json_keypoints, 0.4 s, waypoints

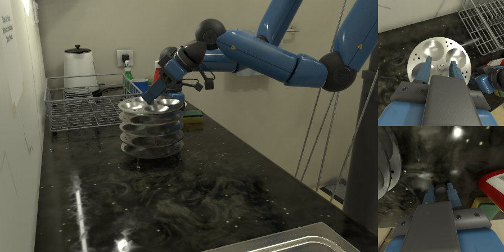R 563 -150 28, 0 0 -100, 18 -98 0, 32. L 650 8 180, 63 -31 -71, -44 -90 0, 46. Base. Camera 772 909 403, -23 -92 -32, -97 24 0
{"right": {"points": [563.5, -149.1, 148.4, 558.8, -123.7, 28.3, 568.2, -175.3, 28.5]}, "left": {"points": [574.8, 45.4, 265.8, 635.7, -21.7, 180.4, 665.1, 37.7, 180.4]}, "base": [0.0, 0.0, 0.000]}

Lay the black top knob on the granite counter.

{"right": {"points": [563.5, -148.3, 144.6, 559.4, -125.7, 24.5, 567.8, -171.5, 24.6]}, "left": {"points": [578.4, 44.2, 259.9, 639.5, -23.0, 174.8, 668.9, 36.4, 174.8]}, "base": [0.0, 0.1, 0.000]}
